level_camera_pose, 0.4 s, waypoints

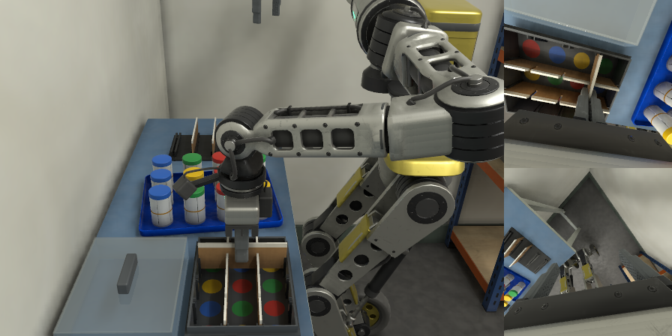R 44 266 1365, 0 100 0, 47 0 88, 110. L -12 480 590, 0 100 1, -2 -1 100, 2. Base. Camera 533, 0 48 87, 100 -1 0
R511567591500600500547500588110 L497620397500600501498499600002 B500500500

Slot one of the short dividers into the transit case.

L497624397500600501498499600000
